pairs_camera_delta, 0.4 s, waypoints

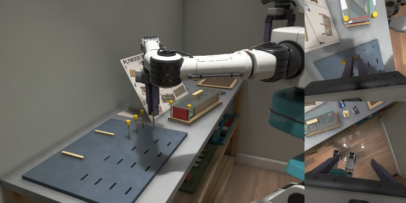R 557 -243 1204, 2 94 33, 88 -18 45, 128. L 4 41 1061, 4 96 29, 79 14 -59, 15. Base. Camera 483, -2 -94 -34

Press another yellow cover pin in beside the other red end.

L: position x=+0 y=-22 z=-7 rotation rx=+0.0 ry=+0.0 rz=+0.0 grip=-15 | base forward=+0 left=+0 turn_left=+0.0
